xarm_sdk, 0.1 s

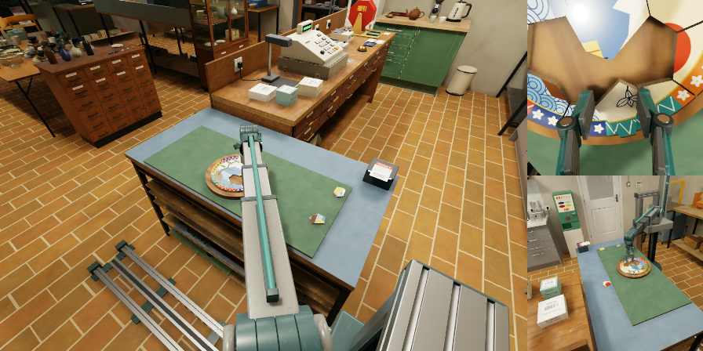R 526 -520 850, 1 0 -100, -18 -98 -1, 44. Base. Camera 4 103 1601, 43 -60 -68, -81 -59 0
arm.set_servo_cartesian([525.8, -519.6, 850.0, -179.7, -0.3, -10.3])
arm.set_gripper_position(393)
base.move(0.0, 0.0, 0.0)

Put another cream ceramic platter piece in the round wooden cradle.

arm.set_servo_cartesian([525.0, -520.2, 849.0, -179.7, -0.3, -10.3])
arm.set_gripper_position(530)
base.move(0.2, 0.0, 0.0)
